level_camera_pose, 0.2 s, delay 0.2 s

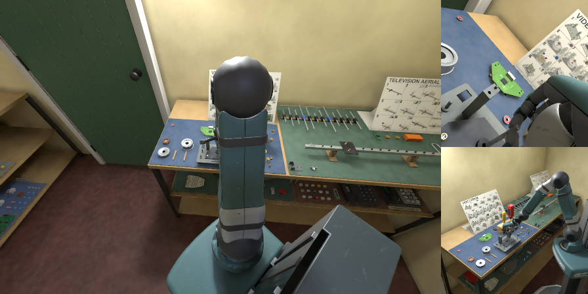R -12 644 591, 0 100 5, -9 -5 99, 0, tips 18 37 106, 19 53 108, 7 45 63. Base. Head -43 49. Camera 735, 0 75 66, 100 0 0
R497661398500600505491495599000t500500500i500500500m500500500 B500500500 E500500

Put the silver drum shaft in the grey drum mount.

R497662397500600507491493599000t500503498i500496498
